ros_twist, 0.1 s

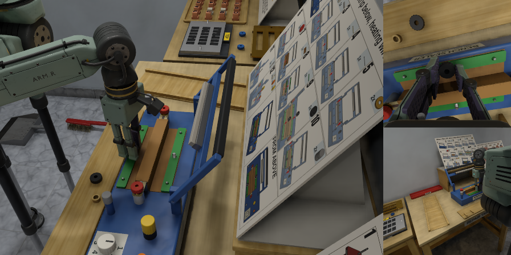R 553 -225 88, 0 -1 -100, 24 97 -1, 26. Base. Camera 793 -822 660, -13 76 -64, 99 14 -4

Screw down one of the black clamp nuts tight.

twist: {linear: {x: 0.000, y: 0.000, z: 0.000}, angular: {x: 0.00, y: 0.00, z: -1.38}}
gripper: {position: 0.023}
cmd_vel: {linear: {x: 0.000, y: 0.000}, angular: {z: 0.00}}
